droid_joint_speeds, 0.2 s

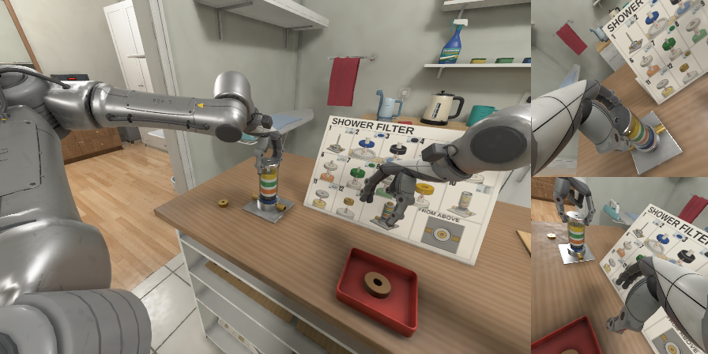R joints 84 40 -50 91 -95 72 -147, 581 68 1004, -16 20 -97, 76 64 0, 68, tips 12 9 134, 26 92 136, 7 93 136, -11 43 71. L joints 122 97 -110 129 79 -59 60, 580 364 1029, 4 1 -100, -100 0 -4, 50, tips 13 -15 134, 26 -82 135, 7 -81 135, -11 -46 60. Torso joints 556. Head 35 28. Camera 130 55 1283, 72 51 -47, 58 -81 0

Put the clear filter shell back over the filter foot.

[0.00, 0.00, 0.00, 0.00, 0.00, 0.00, 0.00, 0.35, 0.000, 0.000, 0.000, 0.000, 0.000, 0.000, 0.000, 0.000, 0.000, 0.000, 0.000, 0.000, -0.05, -0.01, -0.01, 0.02, -0.07, 0.04, 0.05, 0.66, 0.000, 0.000, 0.000, 0.000, 0.000, 0.000, 0.000, 0.000, 0.000, 0.000, 0.000, 0.000, 0.000, 0.00, 0.00]
